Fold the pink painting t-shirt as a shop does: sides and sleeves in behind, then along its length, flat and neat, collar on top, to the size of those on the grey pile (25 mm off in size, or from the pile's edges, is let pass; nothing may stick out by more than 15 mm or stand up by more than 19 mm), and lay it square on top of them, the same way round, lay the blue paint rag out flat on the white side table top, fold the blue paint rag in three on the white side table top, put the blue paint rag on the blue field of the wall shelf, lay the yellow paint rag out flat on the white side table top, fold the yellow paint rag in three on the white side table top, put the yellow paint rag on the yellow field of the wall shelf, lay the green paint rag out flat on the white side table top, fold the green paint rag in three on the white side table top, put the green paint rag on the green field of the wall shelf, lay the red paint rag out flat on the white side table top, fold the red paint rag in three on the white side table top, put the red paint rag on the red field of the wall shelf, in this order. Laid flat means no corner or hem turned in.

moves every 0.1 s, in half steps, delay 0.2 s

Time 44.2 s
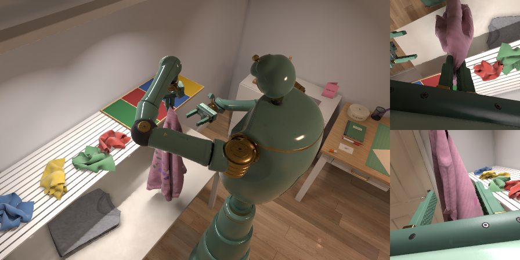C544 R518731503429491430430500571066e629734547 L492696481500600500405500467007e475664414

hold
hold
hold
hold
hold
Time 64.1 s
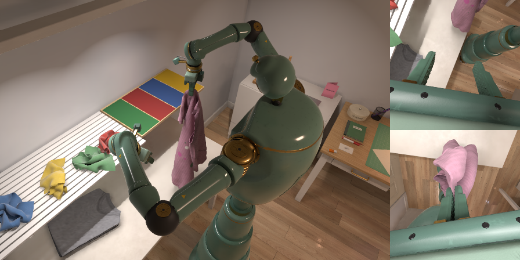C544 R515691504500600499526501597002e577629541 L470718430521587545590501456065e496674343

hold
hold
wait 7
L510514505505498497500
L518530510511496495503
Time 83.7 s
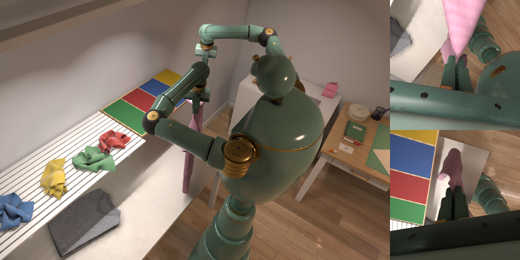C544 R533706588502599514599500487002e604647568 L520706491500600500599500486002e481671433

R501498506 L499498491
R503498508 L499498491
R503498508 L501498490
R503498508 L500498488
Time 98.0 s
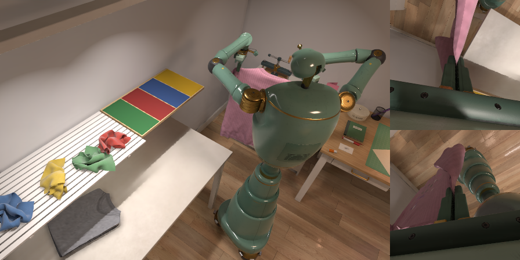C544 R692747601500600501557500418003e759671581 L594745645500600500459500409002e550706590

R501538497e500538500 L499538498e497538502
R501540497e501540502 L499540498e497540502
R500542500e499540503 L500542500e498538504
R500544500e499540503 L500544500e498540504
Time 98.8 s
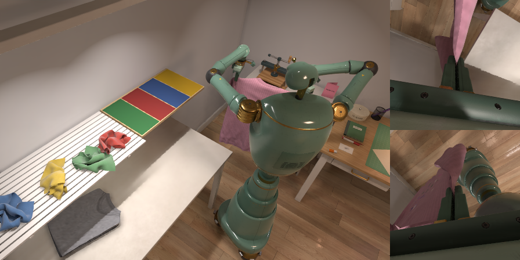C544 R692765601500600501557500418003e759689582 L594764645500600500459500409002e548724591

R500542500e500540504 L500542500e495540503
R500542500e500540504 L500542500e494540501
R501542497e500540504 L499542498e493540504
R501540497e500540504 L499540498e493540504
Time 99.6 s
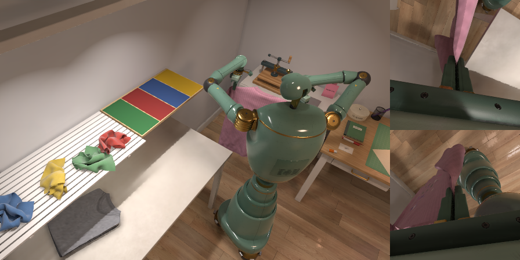C544 R692785602500600501557500418003e759709584 L594783645499600499459499409002e546744593

R501542497e501540506 L499540498e493540504
R501538497e501538506 L500538500e493536504
R500536500e500536504 L500536500e493534504
R500538500e500536504 L499538498e492536505
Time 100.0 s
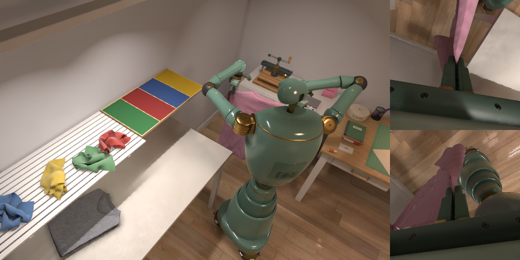C544 R692794601500600501557500418003e759718585 L594793645499600499459499409002e545752594

R501540497e500538504 L499538498e492538505
R501532497e501536502 L500532500e492534505
R502526499e503532501 L502526499e493528504
R502520499e501524502 L501520497500500500500e495522503
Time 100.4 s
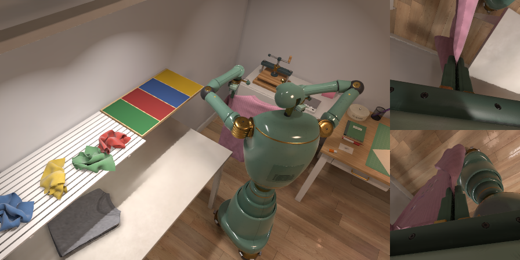C544 R692802601500600501557500418003e759724586 L594800645499600499459499409002e544758595

R501514497e498512501 L501512497e496512500
R501508497 L499508498
R501504497 L499502498
hold
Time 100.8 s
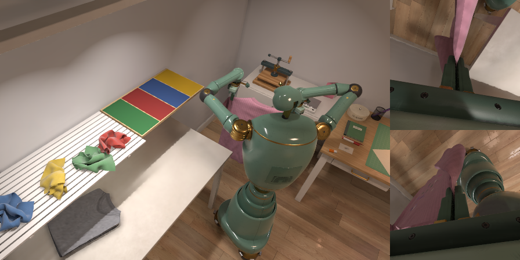C544 R692806601500600501557500418002e759729586 L594805645500600499459499409002e543763596

hold
hold
hold
hold
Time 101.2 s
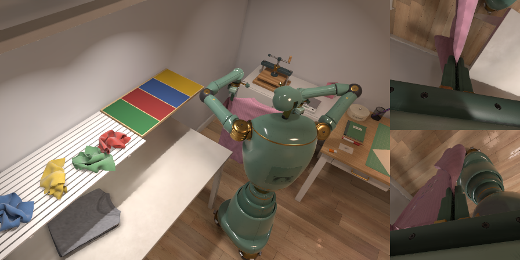C544 R692807601500600501557500418003e759729586 L594805645500600499459499409002e543763596

hold
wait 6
R498508504 L497508507503502498500
R492518510 L493518516506502499500
R487528517500498500500 L490530525508500497500
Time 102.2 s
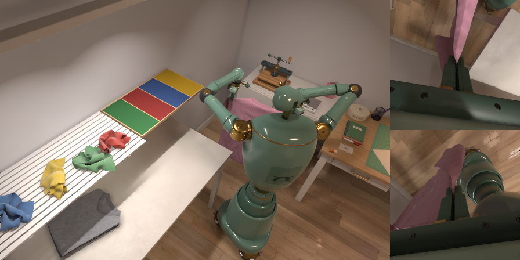C544 R692807601500600501557500418002e759730587 L594805645500600499459499409002e542764596

R486534523 L490540532511502495500
R484540527500498500500 L487544536511504495500
R481540526500496500500 L487542536511502495500
R481540526 L490542537513502494500
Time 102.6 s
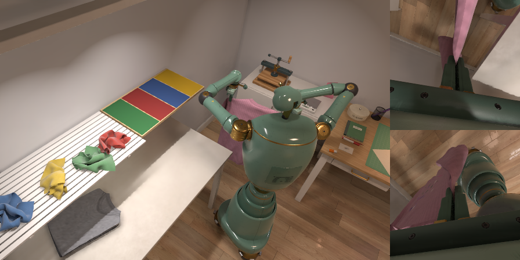C544 R690813605501600500557500418003e756731592 L592812650502600505458505409002e542769596

R484540527501498502500 L488544538513502494500
R485540526501498502500 L487542536513502494500
R486540527 L489540535513502494500
R485542528501498502500 L487540536514502496500
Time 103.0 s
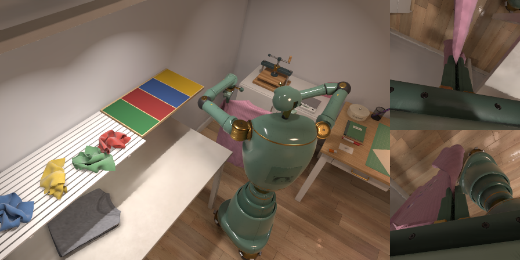C544 R686822611501600500559499419002e750736600 L590821658506599512457514411002e541778596

R485538526 L487538536512502497500
R487532520500498500500 L491530531510502496500
R492522514 L494518520508502497500
R497510507 L496508509
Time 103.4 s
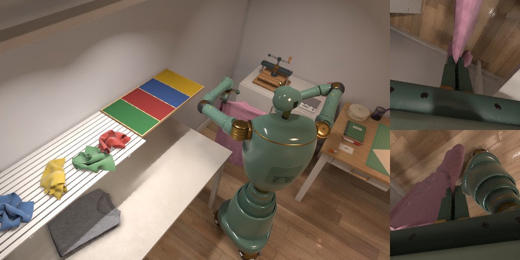C544 R682831617500600500560500420003e746742606 L587831666510597520456523413002e542786595

hold
hold
L499500498
hold
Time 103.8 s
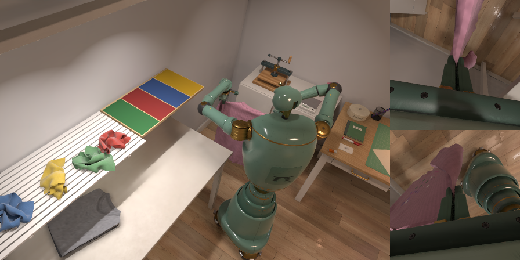C544 R681834619500600500561500421003e744744608 L586833669511597523456526414002e542788595

hold
hold
R500502500e500504500 L500502500e498502501
R498512501e498510504 L501512502e498516504
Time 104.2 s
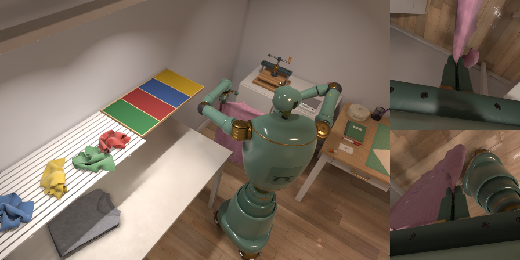C544 R681834619500600500561500421003e744744608 L586833669511597523456526414002e542788595

R498528501e495520508 L499528503500500500500e496536505
R500542500e495530510 L499542503e494550506
R503550501e494538513 L500552500e494558506
R500550500e495538515 L500550500500500500500e493556504
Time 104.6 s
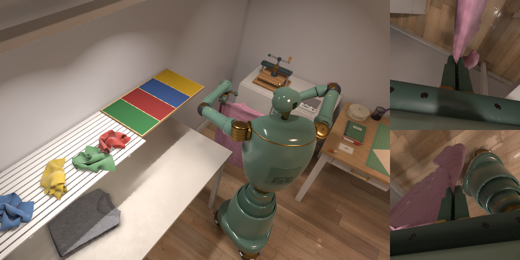C544 R681838619500600500561500421003e743746609 L586837669512597523456526414002e542792596

R501544497e494536513 L499546498e493550507
R501538497e497532511 L500538500e490544506
R502540499e497534511 L500538500e491546508
R502542499e496534512 L500540500e491548508
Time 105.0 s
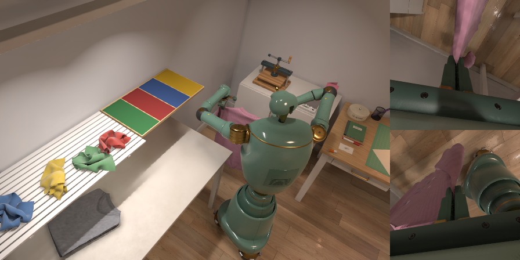C544 R681850619500600500561500421003e742756613 L586850670512597523456525414002e540806598

R499542498e494534513 L499542498e490548506
R499538498e494532513 L499540498e490546506
R501536497e495528510 L499534498e490542506
R502528499e494520506 L501526497e488536507
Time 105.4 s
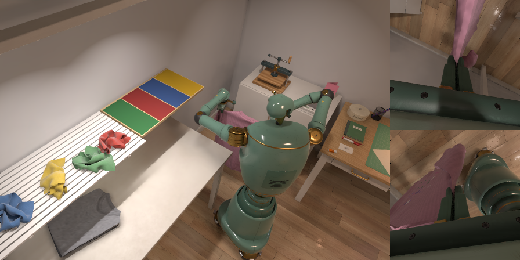C544 R681858619500600500561500420003e741762615 L586858670512597523456525414002e538814599

R501514497e496508500 Le490526506
hold
hold
hold
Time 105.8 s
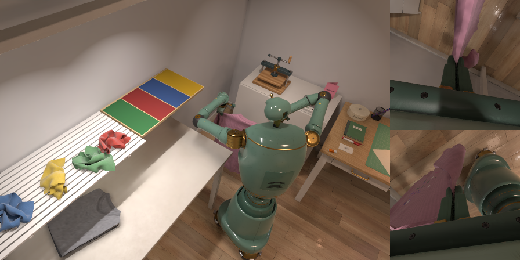C544 R681864619500600500561500421003e740767616 L586864669512597523456526414002e536822600

hold
hold
hold
hold
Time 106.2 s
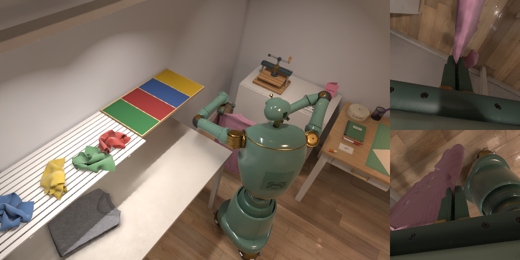C544 R681864619500600500561500421003e740766616 L586863669512597523456526414002e536822600

hold
hold
hold
hold
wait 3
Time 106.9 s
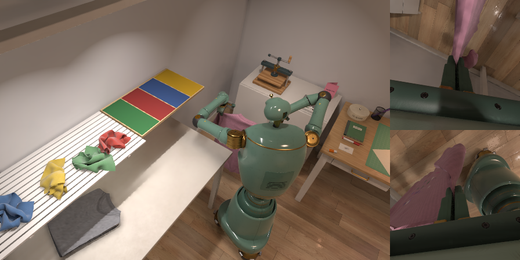C544 R681864619500600500561500421003e740767616 L586863669512597523456526414002e536822600

hold
hold
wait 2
R491500501 L492498505504500500500
R480500505500504500500 L481498514507502500500
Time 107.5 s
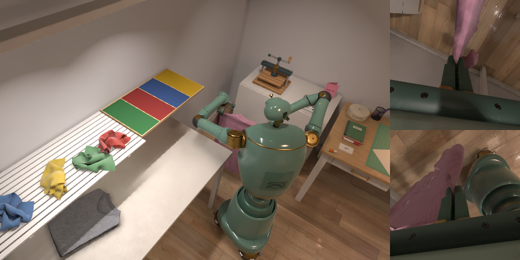C544 R681864619500600500561500421003e740767616 L586863669512597523456526414002e536822601

R465500512500508500500 L470500523509504499500
R452500518500508500500 L462500530511504498500
R449500520501510502500 L457500534513504499500
R448500518501510502500 L457500536515504498500
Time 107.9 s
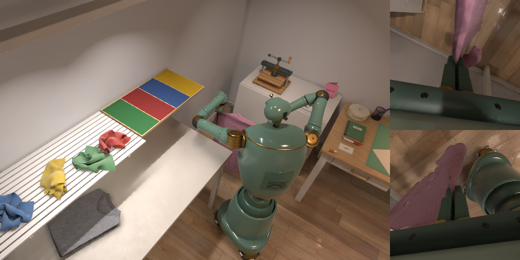C544 R677864621500600500558499419003e735766618 L583863672513596526455529416002e535823599

R450500517500510500500 L457500534515504498500
R450502517500510500500 L457498534515504498500
R450502517501510502500 L457498534513504499500
R450500517501512502500 L460500534513504499500
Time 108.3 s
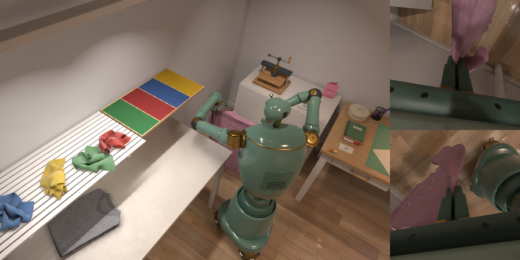C544 R664865626501600500551499414003e721767622 L572864681516592536452539421002e533825596

R450500517501512502500 L460498534515504498500
R447502517500510500500 L460498534513504499500
R447500517500510500500 L458498535513504499500
R450500517501510502500 L458498535515504498500
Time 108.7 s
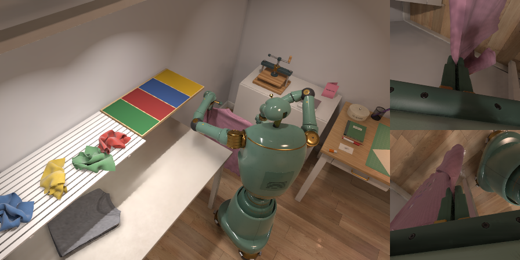C544 R654865629500600500545500411003e713768624 L564864688518589543451546426002e533827596

R451500516501510502500 L457498534515504498500
R454500517500510500500 L458498531513504499500
R462500514500508500500e463504497 L465500524512502500500
R475500509501506502500 L477498517507502500500
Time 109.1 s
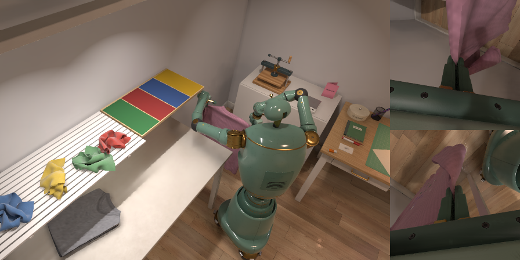C544 R642866634500600500537500407003e701771625 L554864697522583551449554433002e535828597

R489498505 L488496507504500500500
R498498501
hold
L499498498501500502500
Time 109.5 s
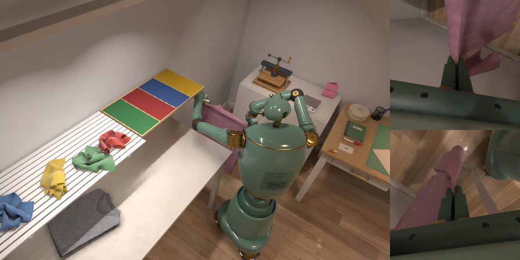C544 R637866636500600500534500406003e697771624 L550864700523581554448558436002e536828598

hold
hold
hold
hold
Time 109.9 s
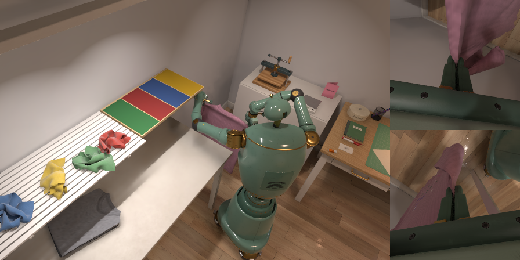C544 R637866636499600500534500406003e698771624 L550864700523581554448557437002e536828598

hold
B498503500
B494510500
B488518500
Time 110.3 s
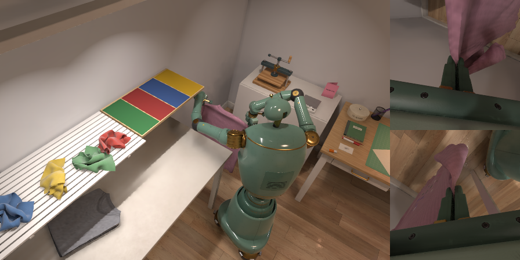C544 R637866636500600500534500406003e698771624 L550864700523581554448557437002e536828598

B483525500
B480531500
B477536500
B475538500
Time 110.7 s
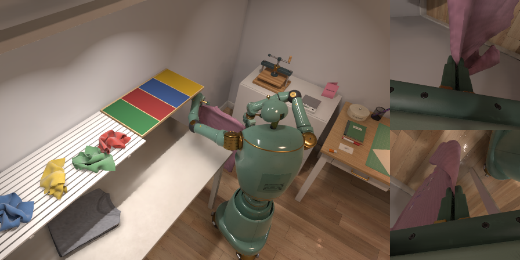C544 R630866630499600500534500406003e691771619 L543864694523581554448557436002e529828592

B475538500
B475538500
B477535500
B480531500
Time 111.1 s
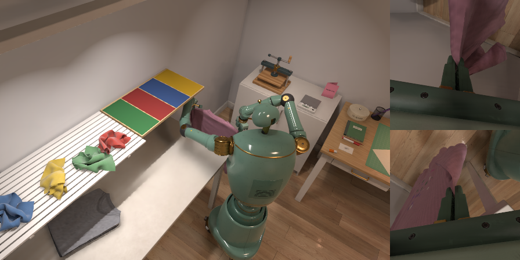C544 R613866617500600500534500406003e672771605 L525864681523581555448558437002e509828578

B485524500
B489517500
B494509500
B497503500
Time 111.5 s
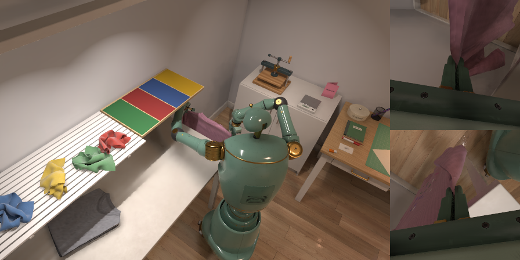C544 R602866609500600500534500406003e663771598 L514864673523581555448558437002e501828571

B494504500
B489509500
B483514500
B478518500
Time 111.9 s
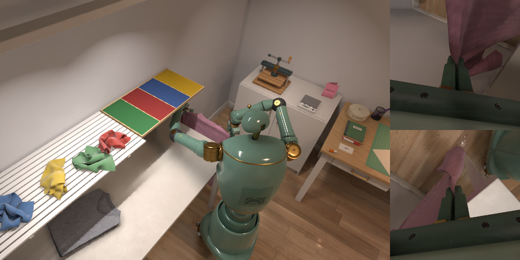C544 R599866606499600500534500406003e659772594 L512864670523581554448557436002e497828567

B474522500
B470525500
B466528500
B462531500
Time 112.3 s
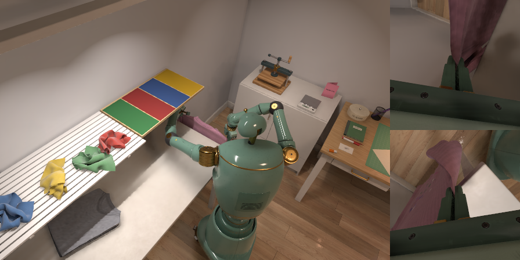C544 R591866595499600500534500406003e650771582 L504864659523581554448557436002e488828555

B460532500
B458534500
B457535500
B457535500
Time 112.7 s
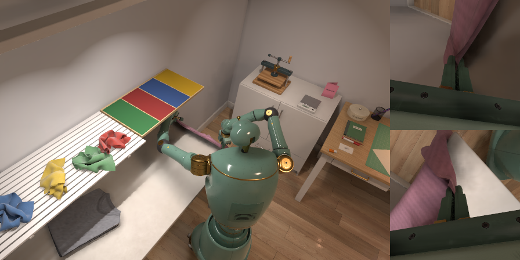C544 R579866577500600500534500406003e637771563 L491864641523581554448558437002e475828537

B459534500
B459533500
L500498500 B462531500
B464530500
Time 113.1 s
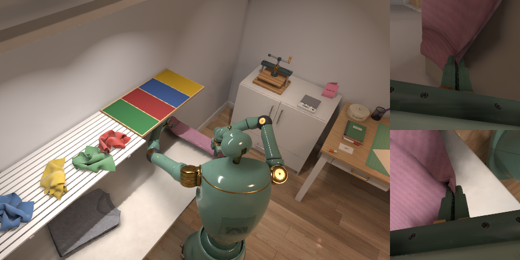C544 R566866560500600500534500406003e627771549 L479864624523581555448558437002e465828522

B468526500
B472523500
B476519500
B482515500
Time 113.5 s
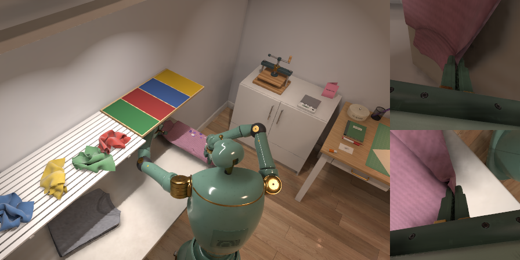C544 R554866542500600500534500406003e613771529 L466864606523581555448558437002e451828502

B487511500
B493506500
hold
hold
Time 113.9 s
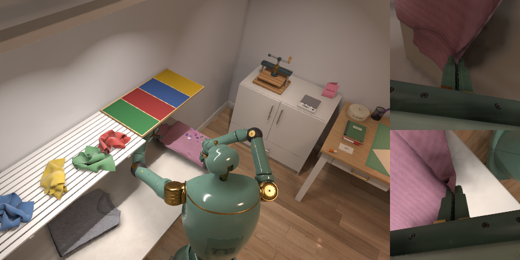C544 R548866534500600500534500406003e609771523 L461864598523581555448558437002e447828496

hold
hold
hold
hold
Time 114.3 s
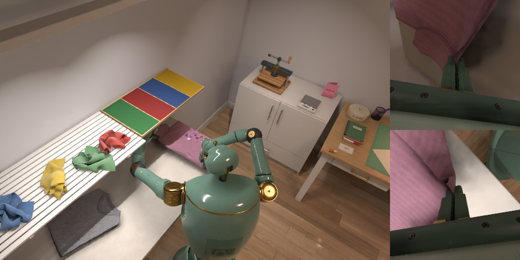C544 R548866534500600500534500406003e609771523 L461864598523581554448557437002e447828496

hold
hold
hold
hold
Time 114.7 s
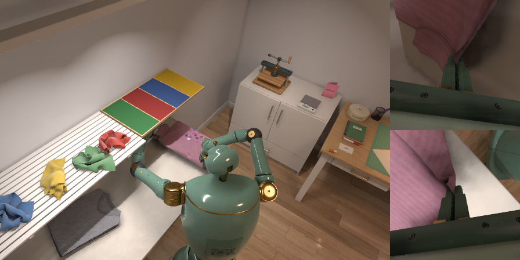C544 R548866534500600500534500406003e609771523 L461864598523581554448557437002e447828496

hold
hold
hold
hold
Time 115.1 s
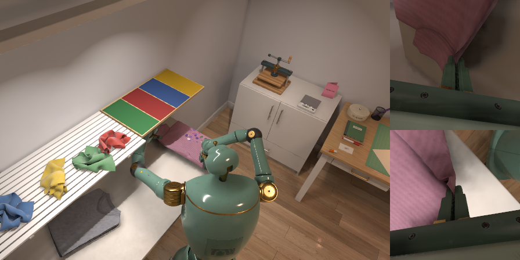C544 R548866534500600500534500406003e609771523 L461864598523581554448557437002e447828496

hold
B498501500
B495505500
B490509500
B485513500
B480517500
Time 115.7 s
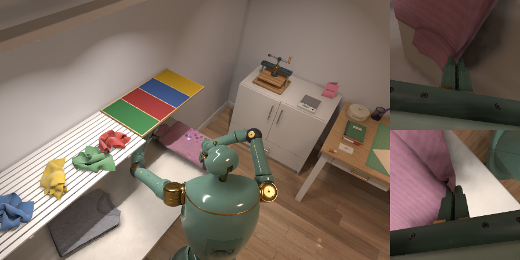C544 R548866533499600500534500406003e608771522 L460864597523581554448557437002e446828495

B475521500
B471524500
B468527500
B465530501
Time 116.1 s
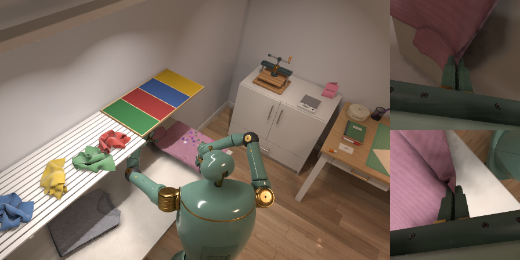C544 R541866524499600500534500406003e601771512 L454864588523581554448557437002e439828486

B462533501
B460534500
B458535500
B458536500
